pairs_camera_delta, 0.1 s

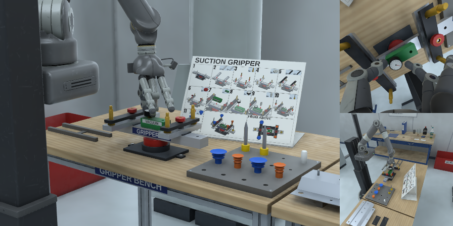R -65 -13 1821, 5 99 12, 34 10 -94, 45, tips 0 -35 176, 30 124 157, 0 33 178, -30 123 158. Base. Camera 555, -1 -97 -24

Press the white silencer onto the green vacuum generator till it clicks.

position x=+1 y=-17 z=-5 rotation rx=+0.0 ry=-0.5 rz=-0.1 grip=-9 thumb thumb_x=+0 thumb_y=+5 thumb_z=+0 index index_x=+0 index_y=+1 index_z=+0 middle middle_x=+0 middle_y=-4 middle_z=+0 ring ring_x=+0 ring_y=+1 ring_z=-1 | base forward=+0 left=+0 turn_left=+0.0
